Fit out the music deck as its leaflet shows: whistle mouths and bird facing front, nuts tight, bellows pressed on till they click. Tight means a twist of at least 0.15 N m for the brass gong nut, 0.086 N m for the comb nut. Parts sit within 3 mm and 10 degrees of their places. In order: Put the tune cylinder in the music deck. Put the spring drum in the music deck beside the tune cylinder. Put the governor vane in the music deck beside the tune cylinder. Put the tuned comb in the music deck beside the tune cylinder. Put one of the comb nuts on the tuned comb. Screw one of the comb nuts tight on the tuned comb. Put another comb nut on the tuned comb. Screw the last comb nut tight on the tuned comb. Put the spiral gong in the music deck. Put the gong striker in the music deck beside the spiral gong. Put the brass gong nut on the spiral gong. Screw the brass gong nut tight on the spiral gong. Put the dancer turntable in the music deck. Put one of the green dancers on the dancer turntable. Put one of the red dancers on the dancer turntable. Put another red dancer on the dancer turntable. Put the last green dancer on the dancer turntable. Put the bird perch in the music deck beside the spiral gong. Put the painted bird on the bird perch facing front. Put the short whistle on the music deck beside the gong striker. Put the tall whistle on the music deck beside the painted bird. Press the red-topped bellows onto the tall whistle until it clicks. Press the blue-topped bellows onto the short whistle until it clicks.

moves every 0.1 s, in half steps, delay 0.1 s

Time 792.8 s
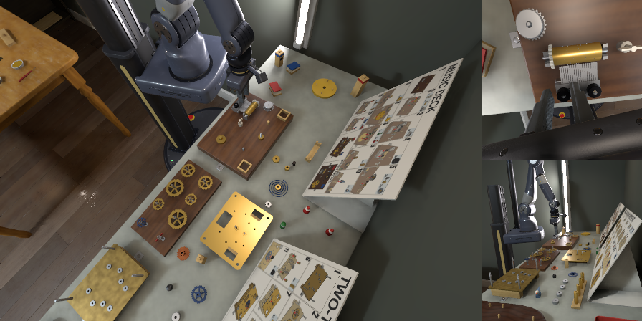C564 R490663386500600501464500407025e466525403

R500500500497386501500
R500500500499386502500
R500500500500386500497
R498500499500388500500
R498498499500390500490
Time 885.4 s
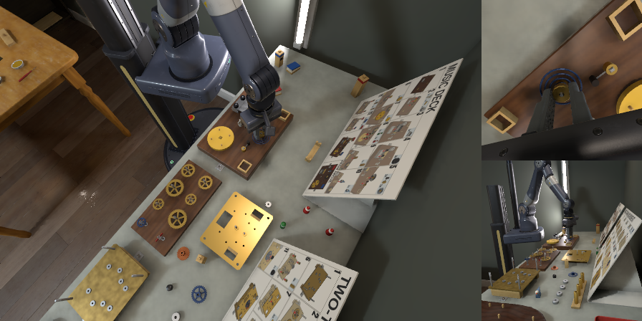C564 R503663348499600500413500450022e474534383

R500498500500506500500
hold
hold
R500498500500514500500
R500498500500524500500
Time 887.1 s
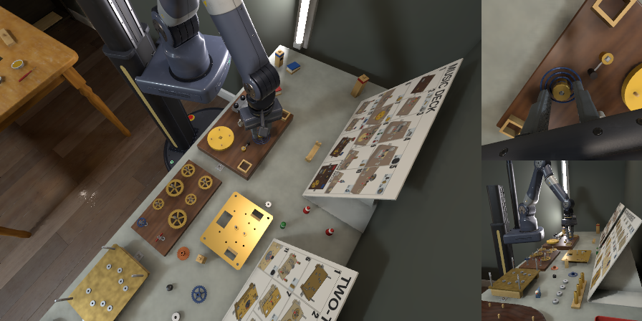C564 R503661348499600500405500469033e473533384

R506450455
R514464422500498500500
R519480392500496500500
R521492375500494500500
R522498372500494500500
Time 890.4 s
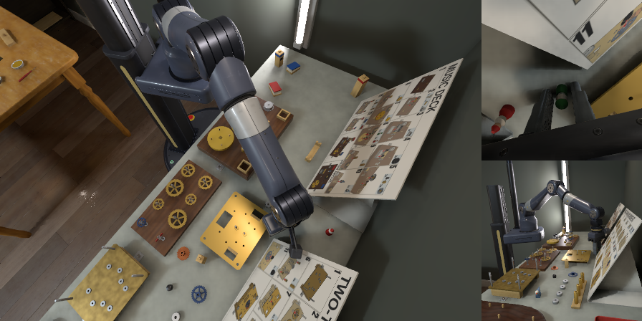C564 R516675278500600500408500460027e481577344

hold
R499498502499500502481
R499498502
hold
hold
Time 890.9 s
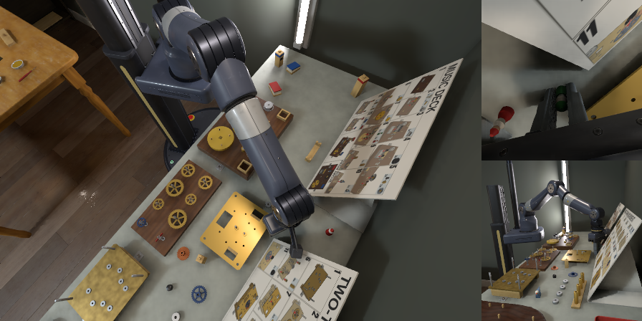C564 R516676278499600500408500460014e482577344

hold
hold
R499480502
R499460502
R497448501
R497446501
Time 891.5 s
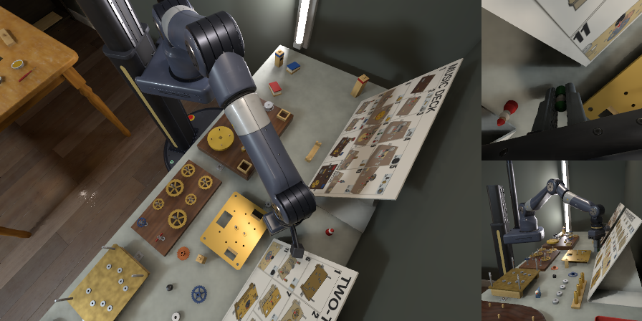C564 R516672278500600500408500460014e481575345

R499444502
R499442504
R491436514
R476434530
R453444557
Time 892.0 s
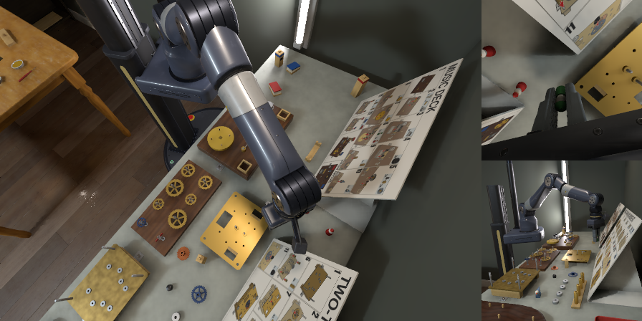C564 R514655280500600500409500460014e479566349

R433460584
R423478599
R421490605
R417496608
R418498606
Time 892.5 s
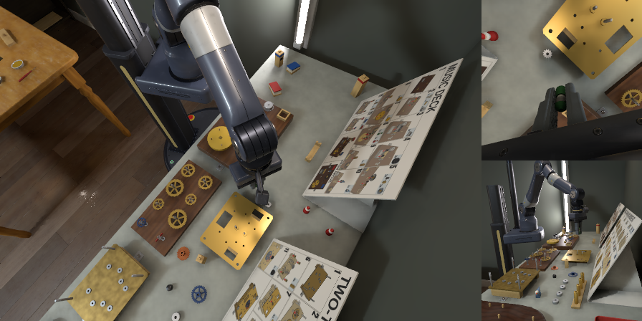C564 R496648304500600499408500460014e468543365

R418500606
R419500604
R418498606
R419500602
R427504594
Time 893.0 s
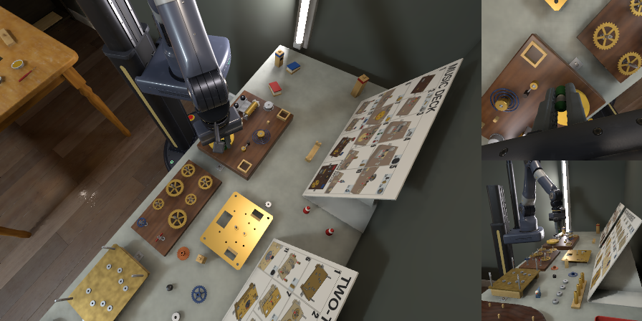C564 R474648333500600499408500460014e456528385

R438510581
R459526553
R479540527
R492546510
R497542501
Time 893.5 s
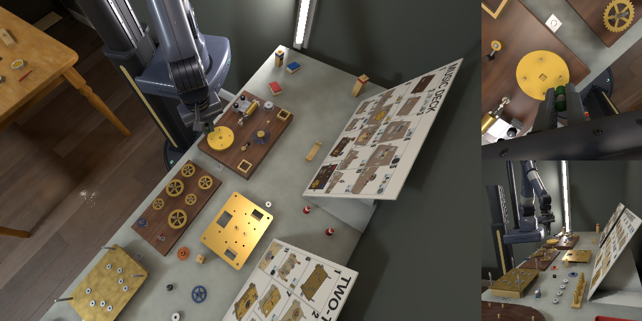C564 R462654348500600500408500460014e450524393

R501526498
hold
hold
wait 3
R501500498
hold
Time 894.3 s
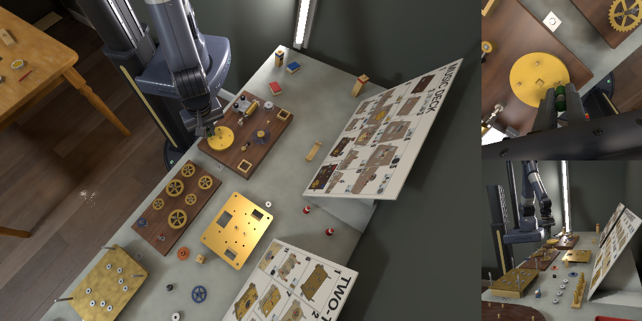C564 R462659348500600500408500460014e452526387

hold
hold
R500502500
R501506498
R503510497
R503510499
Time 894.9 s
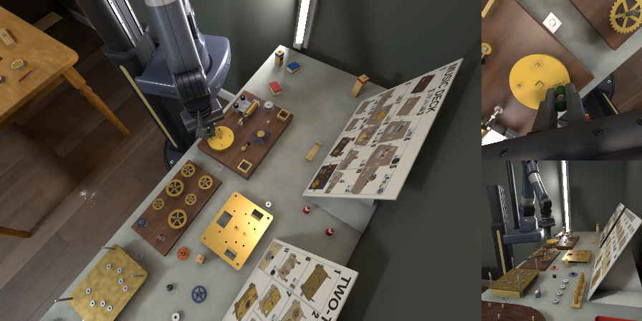C564 R462660348500600500408500460014e452527386

R500510500
R499512502
R500512500
R500510500
R500508500
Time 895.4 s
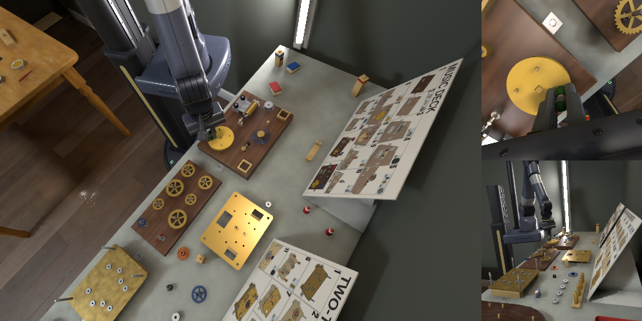C564 R463663347500600500408500460014e453528383

hold
hold
hold
hold
R500500500500498500515
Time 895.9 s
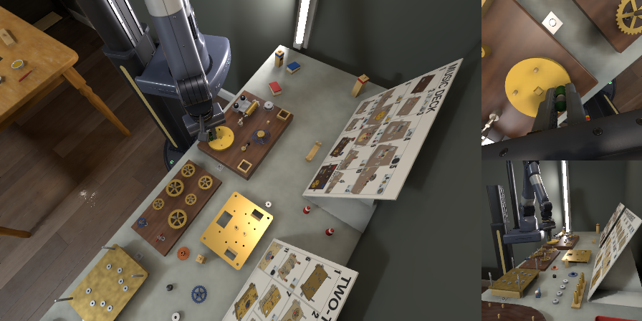C564 R463664348500600500408500460014e453529382

R500500500500498500510
hold
hold
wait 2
R500482500
R500462500
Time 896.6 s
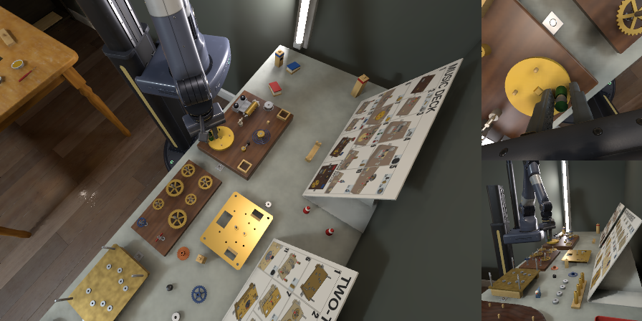C564 R463664348499600500409500459024e453529382

R499450502
R502448501500502500507
R516452487503506499500
R533460469503510499500
R558476447505518498500
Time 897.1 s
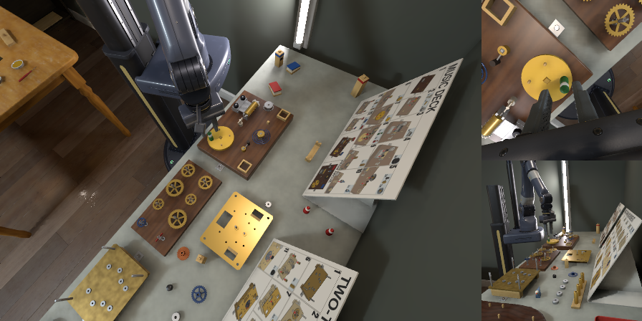C564 R465651345500600501408500462031e450524393

R580490427508526496500
R593498417510532497500
R598500415510536497500
R598500415510540497500
R596500414511542498500
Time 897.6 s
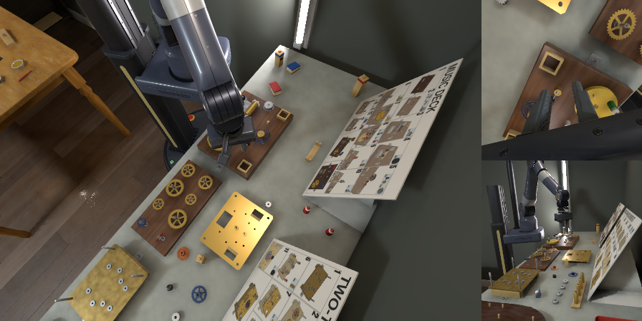C564 R485648327502600507401504485031e460531379

R596500414511542498500
R596500414511542498500
R598500415513540499500
R594500418511536500500
R590500425508530501500
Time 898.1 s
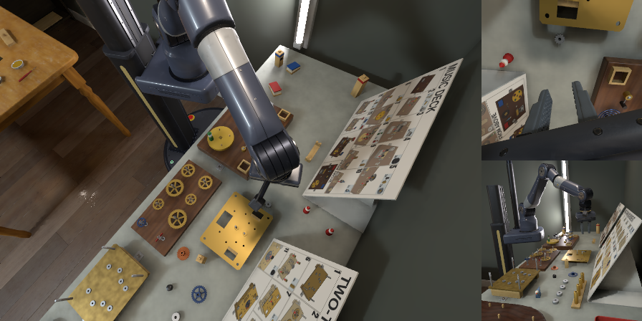C564 R514648301508598518404502528031e473550359

R580500434506524500500
R564512447504516500500
R548532462503510499500
R529542479
R512542492
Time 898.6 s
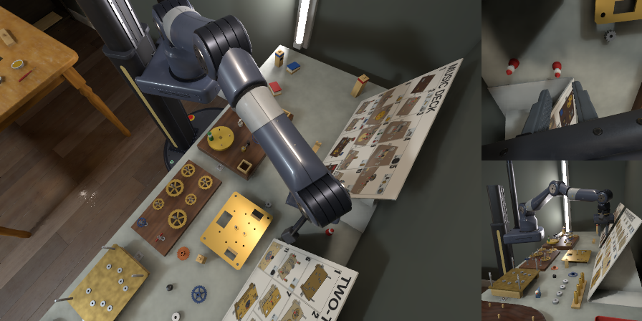C564 R532653286510597522410499544031e485578346

R501528498
hold
hold
hold
hold
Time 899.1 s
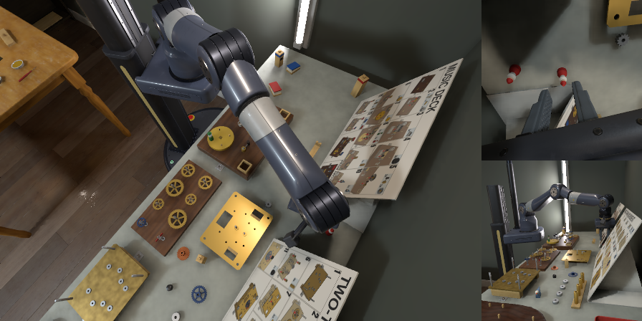C564 R533658285510597522410500544031e486583344

hold
hold
R497496503
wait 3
R502514507
R502532511
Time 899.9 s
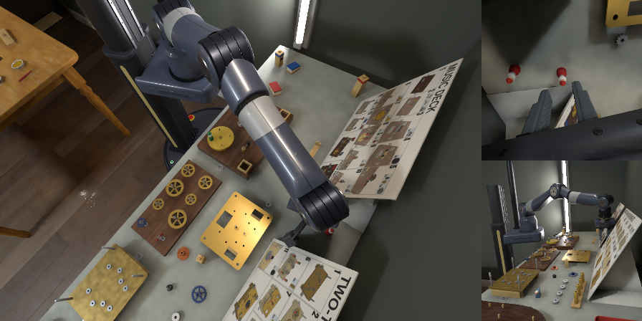C564 R533658286510597522410500544031e486582345

R505546515
R505550515
R505550515
R504544512500500500500
R503532510
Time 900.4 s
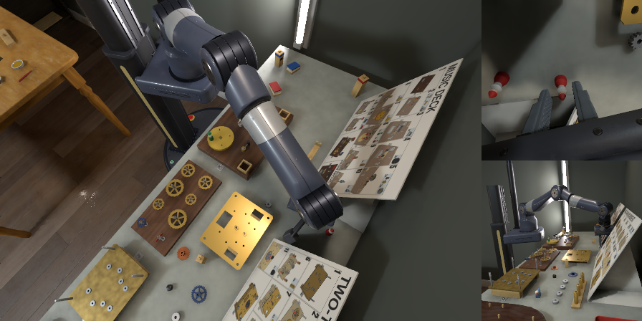C564 R534669288510597522410500544031e487585345

R500522506
R499508504
hold
R499498502
R499498502500500500479
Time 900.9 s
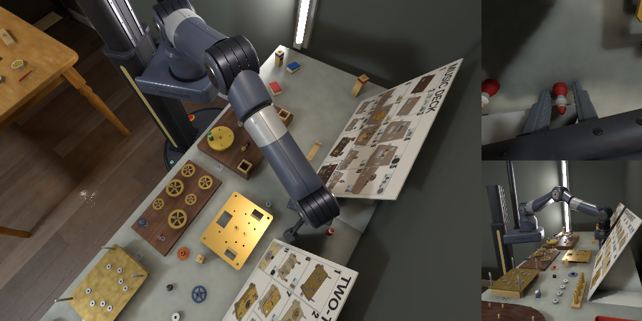C564 R535675290510597522410500544031e488587344

hold
hold
hold
hold
hold
R497478501
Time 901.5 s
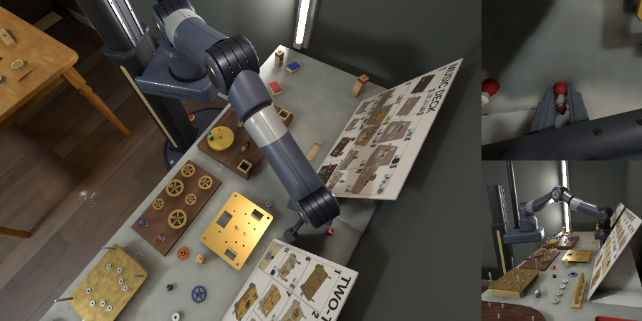C564 R535675290510597522410500544018e488587344

R497454501
R494422504500498500500
R488406510500496500500
R479414518500494500500
R467440526500494500500
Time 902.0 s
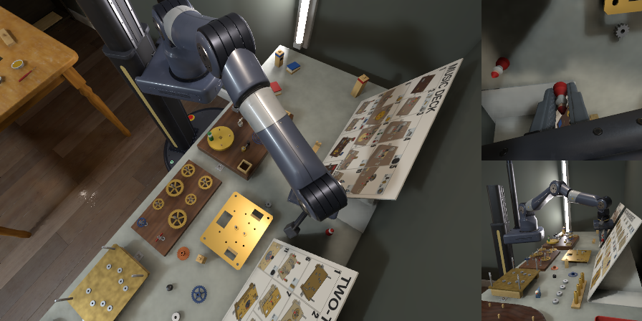C564 R533658291510597522409500542018e486577347

R449468539500494500500
R431486553500490500500
R415498569502486501500
R403498577502484501500
R398498584500484500500
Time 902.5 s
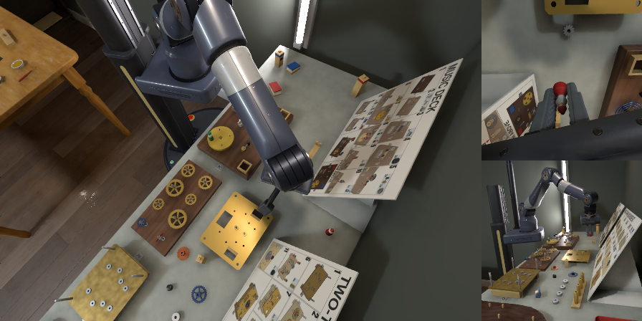C564 R516653305508597523406500533018e478557355

R398498586499484502500
R397498588501482503500
R396498585501482503500
R398498584499484502500
R402500579500488500500
